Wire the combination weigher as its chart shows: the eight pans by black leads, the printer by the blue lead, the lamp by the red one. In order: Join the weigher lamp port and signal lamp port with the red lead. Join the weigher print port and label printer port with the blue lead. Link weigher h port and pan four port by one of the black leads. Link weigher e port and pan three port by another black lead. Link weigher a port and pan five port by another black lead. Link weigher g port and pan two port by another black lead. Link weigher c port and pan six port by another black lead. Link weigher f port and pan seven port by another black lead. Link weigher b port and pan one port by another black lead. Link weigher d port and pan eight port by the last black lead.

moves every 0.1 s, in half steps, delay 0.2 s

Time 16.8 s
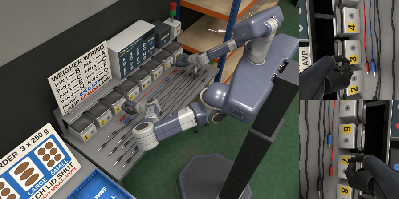C547 R551789599504571570400500506000t533578594i529610622m505540564r490538558l478538554e645719579 L461789484432571480529500404000t533422595i528390621m505460564r490463559l478463555e493717399

hold
Lt500507508i498500501m500500501
Lt497527523i494501502m500499503r500499501
Lt490561531i491503502m501499505r500499503l501499501
Lt486571522i492504502m501498508r500498506l501499503
Lt486560507i492503501
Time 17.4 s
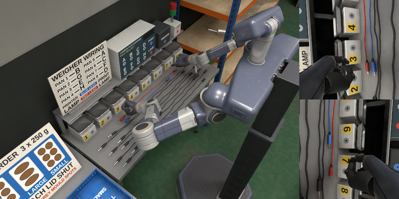C547 R551789599504571570400500506000t533578594i529610622m505540564r490538558l478538554e645719579 L460788484432571480529500404000t532437611i524390622m505459566r490462559l478463555e493717399

Lt491536497m500498505l501500502
Lt495518496l501500501
Lr500499501l501500501
Lr500499501
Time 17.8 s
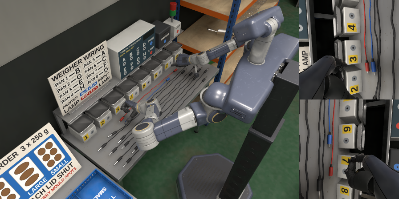C547 R551789599504571570400500506000t533578594i529610622m505540564r490538558l478538554e645719579 L460788484432571480529500404066t516507625i515394623m506457573r490461565l479462558e493717399

Rt499494508i497499500m500500501 Lr500499501l500499501
Rt497473523i493498501m500501503r500500502l501500501
Rt490436532i491497502m501501505r500501503l501500502 Ll500499501
Rt487426522i490497502m501502508r500502506l501501503
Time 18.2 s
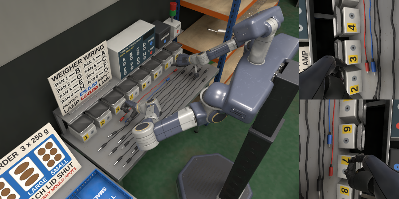C547 R551789599504571570400500506000t533575598i527609622m505540564r490538558l478538554e645719579 L460788484432571480529500404071t515512623i515394623m506457574r490460566l479461559e493717399

Rt486439506i493497501l501500502
Rt490465496m500502505l501500502
hold
Rr500501502
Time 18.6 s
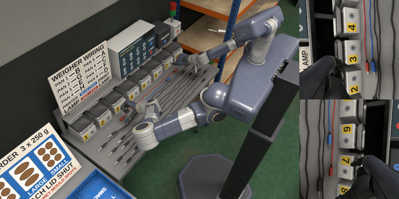C547 R551789599504571570400500506061t519498626i516606624m506542572r490539564l479538557e645719578 L460788484432571480529500404071t515512623i515394623m506457574r490460566l479461560e493717399

Rl500501501
hold
Rl500501501
hold
hold
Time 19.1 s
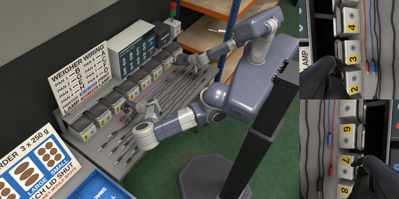C547 R551789599504571570400500506072t515488623i516606624m506543574r490540566l479539559e645719579 L460788484432571480529500404071t515512623i515394623m506457574r490460566l479461560e493717399

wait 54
R495506504t500508501i500490502 L496506507t500497501i500504501
R489516510t500513501i500485502 L492516516t500489501i500512502
R480528516t500514499i500484497 L486530526t500489501i500514501
R475540522t500512494i500488491 L478540531t500489500i500514495
R475544522t500512487i500487482 L475544532t500491496i500512489
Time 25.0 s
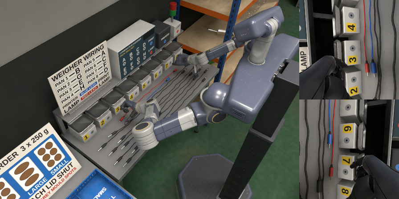C547 R550791600504571570400500506060t515495624i516597625m506543574r490540566l479539559e644720579 L459790486432571480529500404065t515508624i515399625m506457574r490460566l479461560e493718401

R478542519t501511484i501489486 L477542528t500489490i501512484e498526541
R485530512t501511488i501490492 L484532518t501488483i502510487
R491518506t501513494i501490499 L493520507500500500500t501491486i502510493
Ri501495500 Lt501489491i501510498
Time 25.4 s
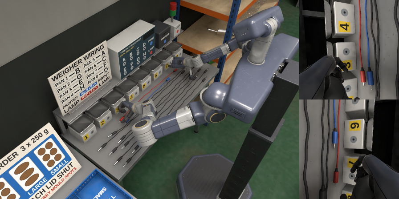C547 R544800605504571570400500506033t516512613i516578609m506543574r490540566l479539559e638727578 L454800493432571479529500404040t515493621i515419614m506457574r490460566l479461560e492725410

Rt500503500i500495500 L501500498t501490497i500505500
Ri500497500 Li500504500
Rt500499500 Lt500498499i501503499l500500499
Rt500503500 Lt499501500i500502500l501500500
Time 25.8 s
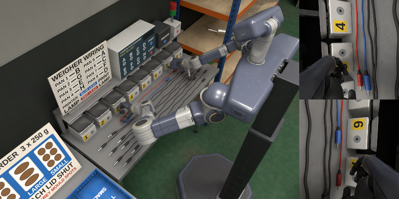C547 R543803606504571570400500506017t517524607i517569608m506543574r490540566l479539559e636729577 L453803494432571479529500404020t517479607i517431607m506457574r490460566l479461560e492726411

Rt500500499i500499499 Lt500499500
Rt501504498i501496498m500500499r500500499l500500499
R501500498t501502500i500500499m500501500r500500499l501500500 L501500498t501494498i501506498m500500499r500500499l500500499
R500506500t500503499i500498499 L503506499t500498499i500502499m500499500r500501500l499500500
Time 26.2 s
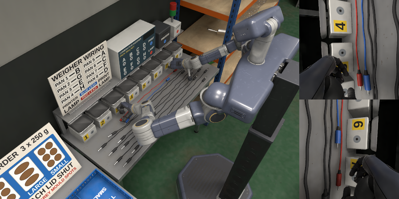C547 R543803606504571570400500506016t517524607i517567608m506543574r490540566l479539559e636729577 L453803494432571479529500404017t516477606i517433607m506457574r490460566l479461559e492726411

R500514500t500501501i500502501r500500501l500500501e489508498 L502514501t500499500i500499500
R499524502i500501501m500500501e488512497 L502524501t500501501r500500501l500500501
R497530501500502500500i500501501 L499528502500498500500t500501501i500499501m500500501
R496524502502510501500 L501522503500490500500t500500501
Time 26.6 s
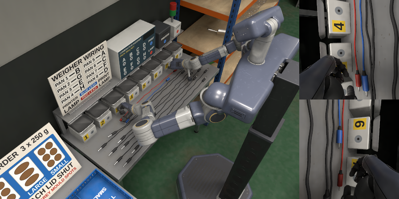C547 R543804606504571570400500506013t517527606i518566607m506544574r490540566l479539559e636730577 L453804495432571479529500404012t517473605i518435607m506456574r490460566l478461559e493728412

R496512502502518501500t500501500i500499500r500500499 L501512503500480500500
R495504504500524500500 L501504503500474500500t500497499i500503499m500500499r500500499l501500499
R493500503500526500500 L499500502502472501500t500499500i499500500m500500499l501500500
R494502501500522500500 L499502502502476501500t500497499i500503499l500500499e504514535
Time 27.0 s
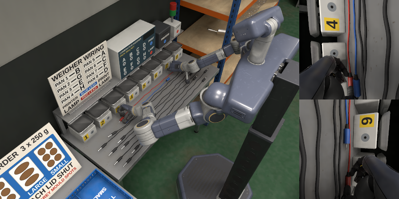C547 R542810607509571570401500513013t517527607i518567608m506544574r490540566l478539560e632735575 L453809495434571474536500407013t517473607i518433608m506456574r490460566l478461560e494732416

R497504501500516500500 L499506502500482500500t501494498i501505498m500500497r500500497l500500498
R500506500500510500500 L499506502500490500500t501493497i501507497
R500506500 L497508501500494500500t501501501i499497502m500500502r500500501l500500501
R500506500 Lt501504502m500500502
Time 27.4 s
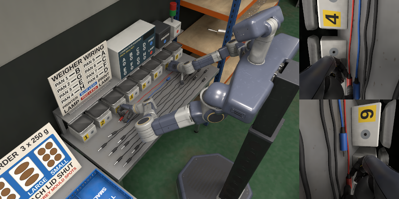C547 R541810608520571568404500529012t517528607i518566608m506544574r490540566l478539560e626738574 L453810495440571463552500415008t516470606i518437606m506456573r490460565l479461559e495736422

Lt502506502i499493503m500500502
Lt502505502i499493503m500500501
Rt501503500i500496500 L497504501t501498501i500501502
Rt501504500i500495500 Li500503502
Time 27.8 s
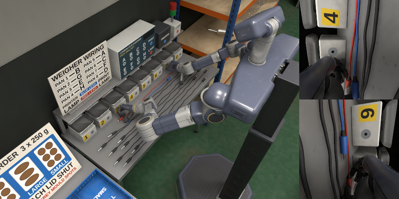C547 R541811608521571568405499530012t516528606i518566607m506544574r490540566l478539560e626739573 L453811495441571462554500416008t517470606i518438606m506457573r490460566l478461559e495736423

Lt501496500i500504501
Rt501503500i501495500 Lt501496500i500504501
L500504496t501496500i501505500
R504498498t501502500i501496500 L501498494t501498499i501502499
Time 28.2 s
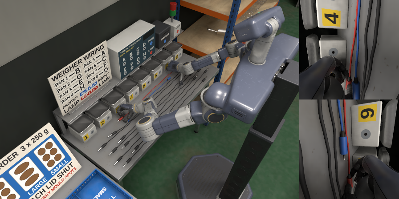C547 R541811608521571567405499531007t517531606i518563607m506544574r490540566l478539560e625739573 L453810496441571462554501416005t517469606i518441607m506457574r490460566l478461560e495736423

R506488494t501502500i501496500 L503490495t501493496i501508496m500500498r500500498l501500498
R505476492t501501499i500498499m500500499e502484508 L508476495t502487492i502512492m500500497r500500497
R505466492t501506496i501495496m500500497r500500497l501500498 L509464496t501490495i502509495m500500497l501500497
R503468492t500505496i500495497 L509468496t501495497i501505497m500500497r500500497
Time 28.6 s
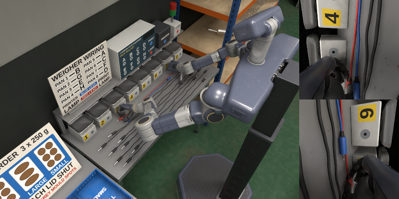C547 R541810607522571567405500531004t517533607i519559608m506544574r490540566l478539560e626738574 L453810496441571462554500416003t517467606i519442607m506457574r490460566l478461559e495736423

R501478494t500507497i501494498m500500497r500500497l501501497 L507478497m500500497r500500497l501500497
R500490496m500500497r500500497l501501497 L503488499m500500497r500500497
R501496498m500500497 Lt500495497m500500497r500500497l500500498
Rm500500497r500500497l500500498 Lm500500497r500499497l500500498
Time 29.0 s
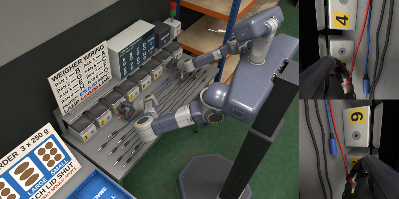C547 R542804606521571567405500531003t518533606i518559607m506544571r490540563l479539557e627735575 L454804495441571462554500416002t518467606i519442607m506457570r490460562l479461556e494734421

Rm500500497r500500497l500500498
Lm500500497r500499498l500499498
Rm500500497r500501497l500501498e506526487
Re517554473
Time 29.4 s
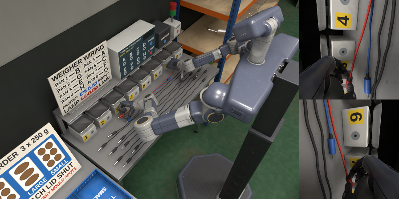C547 R542804606522571567405500531003t517534606i519558607m506544568r490540560l479540554e627735575 L454803495441571462554500416002t518467606i518442607m506457566r490460558l479461553e494733421

R501500498m500500497l500501498e521564463 Lm500499499r499499499l500499499
Re517562458
Rm500501498r500501499l500501499e511560455
Re506558452 Lm500499499r500498499l500499499
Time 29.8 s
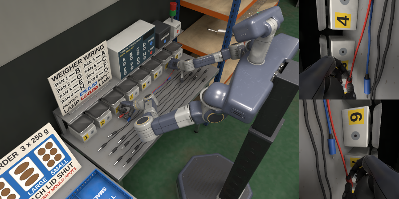C547 R541804606522571567405500531003t517534606i519558607m506544564r490541557l478541552e631744570 L454803495441571462554500416002t518467606i518442607m506456564r490459557l478460552e494733421

Re503554450
Re499550450
Re495546447
R501498498e491544447
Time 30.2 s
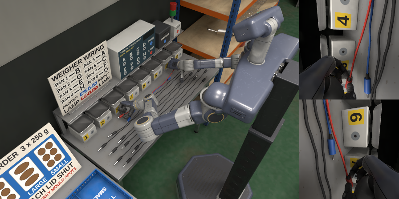C547 R541804606522571567405500531003t517534606i519558607m506545562r490542556l478542551e633757560 L454803495441571462554500416003t518467606i518442607m506455563r490457556l478458551e494733421

Re486540447
Re484534450
Re481528451
Re480526452
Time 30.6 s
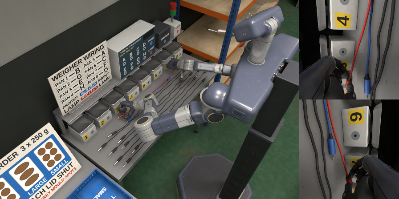C547 R542804606522571567405500531003t517534606i519558607m506545562r490542556l478542551e632766548 L454803495441571462554500416003t518467606i518442607m506455562r490457556l478458550e494733421

Re480522457
Re479518461
Re480514464
R503496499e484510469 L504496498500502500500
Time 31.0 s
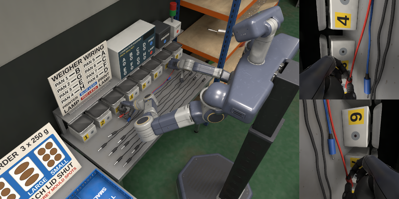C547 R541804606522571567405500531003t517534606i519558607m506545562r490542556l478542551e628772537 L454803495441571462554500416003t518467606i518442607m506455562r490457556l478458550e494733421

R508490498503496499500e497506479 L514492497500504500500
R518482495501492498500 L527482498500508500500
R527470491499486497500 L547468496500514500500e494482480
R535460489500482496500 L564458493500520500500e493474474
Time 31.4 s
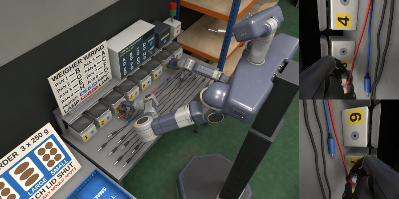C547 R542803606521570568404500529003t517534606i519558607m506545562r490542556l478542551e625775530 L455803495440571463553500415003t518467606i518442607m506455562r490457556l478458550e494733420

R542450486501478494500 L578450492500524500500t499495497e493472470
R547446485500474493500t501507496r499501500 L585446492498528499500t499493496i501507497e493468470
R550444484500472493500t502509495i501493496 L586446495498528499500t500492495i502509496e494470475
R548444488500472493500t501510495i501491496 L584446501498528499500t501490494i502511494e494472487
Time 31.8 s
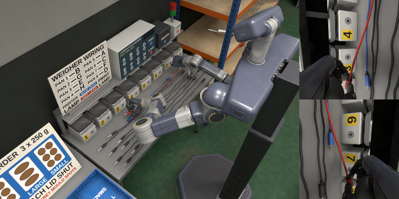C547 R549794604514569571401503517003t517534606i519558607m506545562r490542556l478542551e630776525 L468794495436571472540500408003t518467606i518442607m506455562r490457556l478458550e492728414

R541446495500472493500t502512494i502490495 L577448513499528497500t501489493i502512493e491470499
R532448506498472492500t501514493i502488494 L570450527499530497500t502487492i503513492e490470515
R524452515497474493500t502515491i502487492 L563450546500530500500e489472533
R518456523499474494500 L559452560500530500500t501492495i502509495e487472546
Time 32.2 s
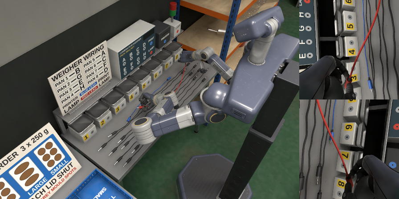C547 R558782601502569573400508495003t518534606i519558607m506545562r490543556l478542551e634777522 L486782496432572486519499402003t517466606i518442607m506455562r490457556l478458550e491721410

R515456528500472493500t502512493i501489494r500501499 L553452566499530497500t500496497i501506497e490468550
R515456528500472493500t502510495 L550452567499530497500e491464549
R514456527500474493500t503507497i496492496 L550454567501530498500t500495497e494468548
R514456527500474493500t503505498i498494497 L552456568501532498500t500496497e497466550
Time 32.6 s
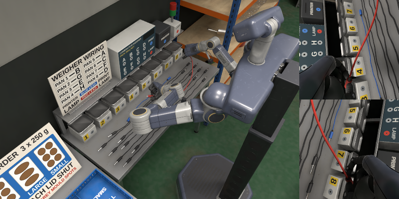C547 R562772606491569571404513474000t516536605i524557607m506545562r490543556l478542551e637772535 L499772509431572502496499400003t517466606i518442608m506455562r490457556l478458550e489715419

R514454527499472494500 L553454571501532498500e501462555
R514456527499472494500t502506497 L553454573501532498500t501495496i502507496e504462557
R512458526500474493500 L554454572501530498500t501493496i502509496
R512458526500474493500 L550456571501530498500t501491495i502510494
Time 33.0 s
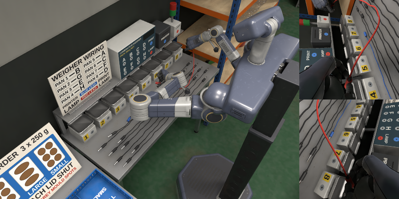C547 R564763612479570568413518455003t518534606i518558608m506545562r490543556l478542551e641764550 L510762525434573518472499404003t517466606i518442608m506455562r490457556l478458550e488707431

R510458525500474493500 L543460571501530498500
R505462527500474496500 L533466572501528498500e515466547
R497474531500474496500 L513480574501524498500t501490494i502511493e516470543
R488486538499478494500 L490494576503520499500t501488493i502513492
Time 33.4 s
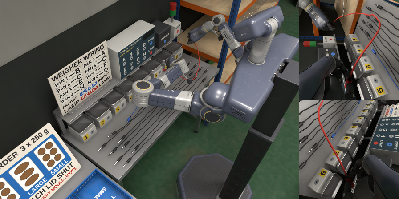C547 R566754618470572563425522438003t518534606i518558608m506545562r490543556l478542551e642753561 L521753542441574532451499413003t517466606i519442608m506455562r490457556l478458550e490699443

R473502542500480496500 L471510581501518498500t502487493
R464514546500484496500 L456520581500514500500i500513492
R463518543502488497500 L451520575502512501500t503486493i497514492
R468514536501492498500t500509496i501493496 L454516563503508499500
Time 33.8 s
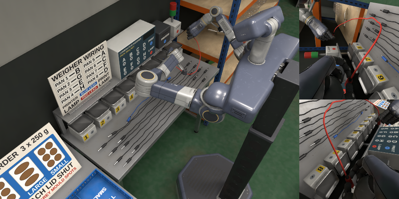C547 R563751627462573556438524426003t518534606i518558608m506545562r490543556l478542551e638744570 L521751561447574542438500422001t516465605i525443607m506455562r490457556l478458550e494695453

R472508525501496498500t501510495i502491495 L457512546501504498500e514518527
R478504517t501512494i502490494 L466510531500504500500e511522524
R485502509t501512493i502489493 L479506515t505486492i503516490e506522513
R492500505t500508496i501493496 L488504504t505487493i503514491e503516507
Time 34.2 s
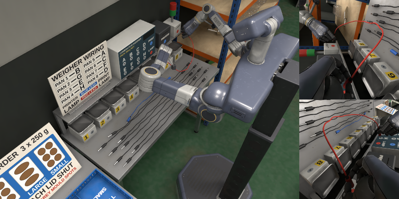C547 R555755636459574553444525421003t518534606i518558608m506545562r490543556l478542551e630737574 L511754576450574545433500426002t515465606i518442609m506455562r490457556l478458550e497698461

R497498501t500506497i501495497 L496502500t504492496i502510494e502506501
Lt503494497i500508495
Li501508495
Ri501494497 Lt502493496
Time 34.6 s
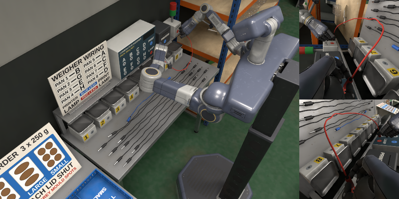C547 R553755638459574554444526422003t518534606i518558608m506545562r490543556l478542551e628735575 L507756579451574546432500427002t516466607i519442609m506455562r490457556l478458550e498700463

hold
hold
R499498494 L500498496
hold
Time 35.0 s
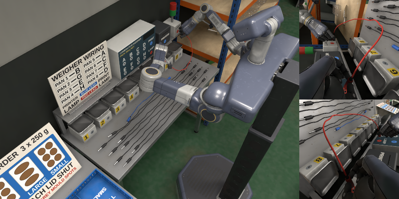C547 R553755638459574554444526422003t518534606i518558607m506545562r490543556l478542551e628735575 L507756579451574546432500427003t518467607i519443608m506455562r490457556l478458550e498700463

hold
hold
R499498497496500495500 L499496497496498495500
R497498501492500490500 L498496499490498489500
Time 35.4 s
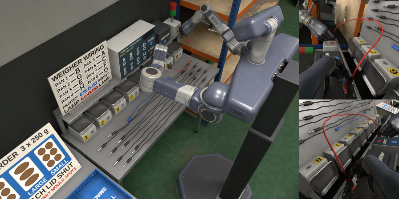C547 R553755637459574554444526422003t518534606i518558607m506545562r490543556l478542551e628735575 L507756579451574546432500427003t518467607i519443608m506455562r490457556l478458550e498700463

R495496504491500487500 L496496502488500485500
R495496504490500486500 L494498506487500483500
R493496503492500490500 L493498503491498487500
R492496502 L494498501
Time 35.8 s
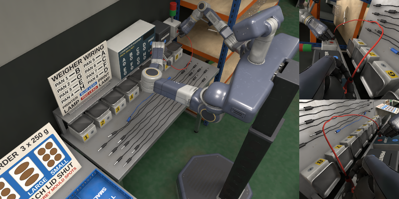C547 R552756638465580549446525420003t518534606i518558607m506545562r490543556l478542551e624730577 L507755579457581540433500426003t518467607i519443608m506455562r490457556l478458550e499702465

R494494501505498503500 L494496501504500505500
R494494501508496510500 L496496502508500510500
R497496501509496513500 L496496500510500514500
R498496499509496513500 L497494498511500512500e497490498
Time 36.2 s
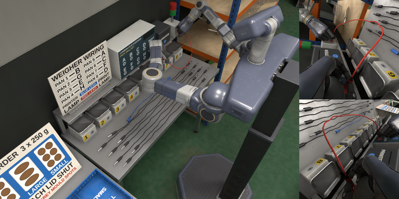C547 R550755640465580548447526419003t518534606i518558607m506545562r490543556l478542551e621726578 L505756581458582539433501426003t518467607i519443608m506455562r490457556l478458550e500704466

R499496497506498509500
R499496497
hold
Rt499507496i501493496
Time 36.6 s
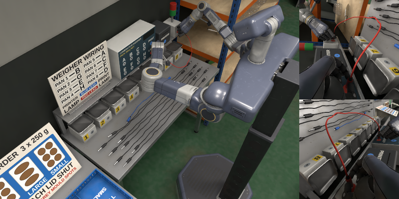C547 R550755640459575551447525419003t518534606i518558607m506545562r490543556l478542551e623730577 L505755581453577543433501426003t519467607i519443608m506455562r490457556l478458550e499702465

Rt500509495i502492495 Lt499492496
Rt500511495i502490495 Lt499490495i501510494
Rt500512494i502489494 Lt500488494i502511493
Rt499507496i501493496 Lt501487493i503513493
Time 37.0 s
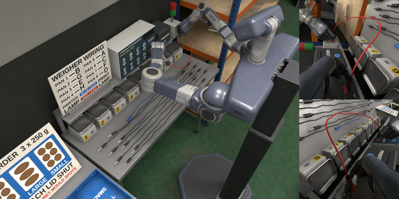C547 R550755640459575551446525419003t518534606i519558607m506545562r490543556l478542551e623730577 L505755581453577543433501426003t519467607i519443608m506455562r490457556l478458550e499702465

Rt500509495i502492495 Lt501485492i503514491
Rt500511494i502490494 Lt501487493i502512493
Rt500512494i502489494 Lt501485492i503514491
Rt500510495i502490495 Lt500489494i502511494
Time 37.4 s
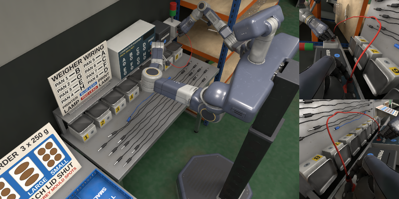C547 R550755640459575551446525419003t518534606i519558607m506545562r490543556l478542551e623730577 L505755581453577543433501426003t518467607i518443608m506455562r490457556l478458550e499702465

Rt500512494i502489494 Lt500493496i502508496
Lt500492496i502508495
Lt500493496
Rt500514492i502488492
